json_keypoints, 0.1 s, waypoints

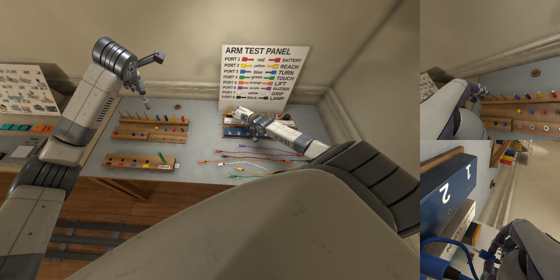R 577 -477 92, 74 -50 -45, 58 82 4, 1, tips 18 35 106, 19 57 107, 7 45 62, -10 42 56, -22 41 51. L 625 -13 356, 0 0 -100, -100 0 0, 96, tips 15 12 123, 21 -106 124, 4 -106 125, -13 -107 122, -28 -104 102. Base. Camera 112 -32 741, 48 -25 -84, -46 -89 0
{"right": {"points": [487.7, -416.2, 145.7, 570.4, -485.2, 91.8, 582.8, -467.8, 92.6], "thumb": [17.6, 34.5, 106.0], "index": [18.8, 57.0, 107.3], "middle": [6.7, 44.8, 62.5], "ring": [-10.0, 42.2, 56.5], "little": [-21.9, 41.4, 51.4]}, "left": {"points": [624.7, -13.0, 475.7, 566.7, -13.0, 355.7, 682.7, -13.0, 355.7], "thumb": [15.0, 12.0, 123.1], "index": [21.1, -105.6, 124.2], "middle": [4.0, -106.2, 125.3], "ring": [-12.6, -106.9, 121.5], "little": [-28.1, -104.4, 102.2]}, "base": [0.0, 0.0, 0.000]}

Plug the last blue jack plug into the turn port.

{"right": {"points": [488.9, -416.4, 125.6, 573.8, -486.3, 76.6, 585.3, -469.9, 77.2], "thumb": [17.9, 39.5, 103.7], "index": [19.5, 52.2, 105.2], "middle": [6.7, 44.8, 62.4], "ring": [-10.1, 42.3, 56.2], "little": [-21.0, 40.0, 52.7]}, "left": {"points": [624.9, -13.1, 475.6, 566.9, -13.1, 355.6, 682.9, -13.1, 355.6]}, "base": [0.0, -0.1, 0.000]}
